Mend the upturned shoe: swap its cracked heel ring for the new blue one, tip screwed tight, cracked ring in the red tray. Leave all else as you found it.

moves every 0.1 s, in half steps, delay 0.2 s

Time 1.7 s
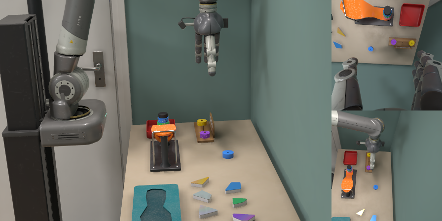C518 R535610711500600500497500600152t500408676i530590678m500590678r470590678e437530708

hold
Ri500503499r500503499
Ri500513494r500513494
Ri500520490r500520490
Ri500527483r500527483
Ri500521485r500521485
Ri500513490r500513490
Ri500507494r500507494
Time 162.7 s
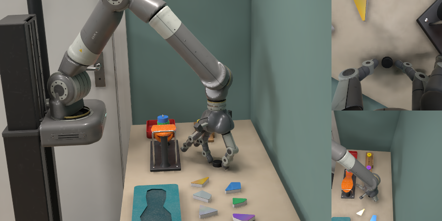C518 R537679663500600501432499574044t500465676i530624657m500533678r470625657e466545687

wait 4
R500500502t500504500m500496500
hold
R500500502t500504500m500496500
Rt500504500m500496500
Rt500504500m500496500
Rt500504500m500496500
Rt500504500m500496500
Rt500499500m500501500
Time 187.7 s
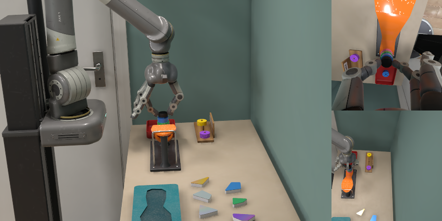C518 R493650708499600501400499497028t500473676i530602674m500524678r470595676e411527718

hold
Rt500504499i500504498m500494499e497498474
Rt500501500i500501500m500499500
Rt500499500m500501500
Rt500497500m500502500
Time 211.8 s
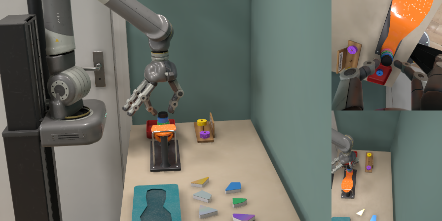C518 R493649709500600499408499461038t500469676i530624657m500530678r470625657e410527714

R500500500502440500500
R500500500502440500500
R500500498500440500500
R500500500500440500500
R500500500500440500500
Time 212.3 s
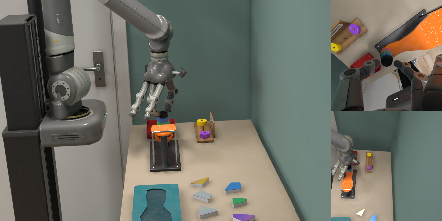C518 R493649708500600500450500414038t500469676i530624657m500530678r470625657e409527713

R502500500500440500500
R500500500500440500500
R500498500500440500500
R500498500500440500500
R500500498502440500500
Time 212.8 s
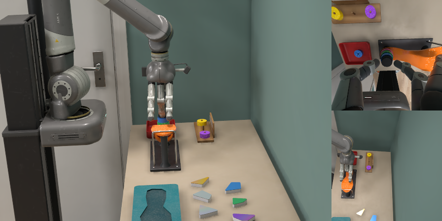C518 R494649708500600500506500400038t500469676i530624657m500530678r470625657e409527712

R500500498502440500500
R498500500500440500500
R498500500500442500500
R500500500500442500500
R500500500500440500500
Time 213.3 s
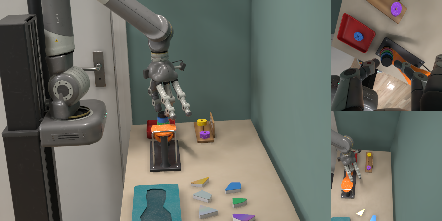C518 R494649708500600501559500420038t500469676i530624657m500530678r470625657e409527711

R500500500500440500500
R500500500500440500500
R502500500500440500500
R502500500500440500500
R500500500502440500500
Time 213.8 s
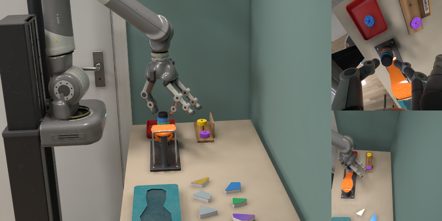C518 R494649709500600501594500466038t500469676i530624657m500530678r470625657e410527710

R498500500502440500500
R500500500500440500500
R500500498500440500500
R500500498500440500500
R500500500500440500500
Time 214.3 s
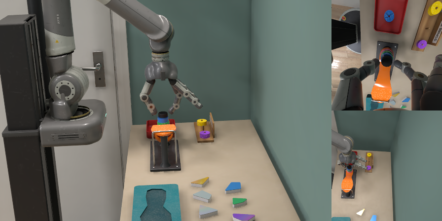C518 R494649709500600501597500523038t500469676i530624657m500530678r470625657e410527709

R500500500500440500500
R500500500500442500500
R500500500500440500500
R502500500500440500500
R502500500500440500500
